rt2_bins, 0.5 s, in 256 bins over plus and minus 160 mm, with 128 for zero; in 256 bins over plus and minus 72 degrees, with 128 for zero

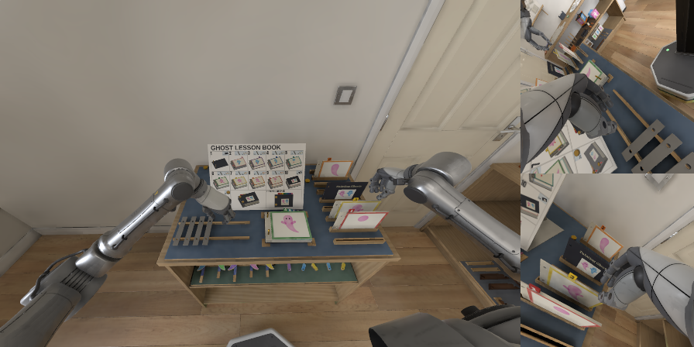R 476 -538 977, 0 0 -100, 98 -19 0, 18, tips 16 34 134, 25 67 135, 6 68 135, -11 68 132. L 530 56 916, 19 8 -98, 36 92 15, 29, tips 15 -28 134, 26 -73 135, 7 -73 135, -11 -44 71. Base. Head -12 41. Camera 136 -19 1465, 73 -15 -66, -20 -98 0

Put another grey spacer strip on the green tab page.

0 128 128 128 128 128 128 211 128 128 128 128 128 128 128 128 128 128 128 128 142 165 113 120 144 144 183 128 128 128 128 128 128 128 128 128 128 128 128 128 128 128 128 128
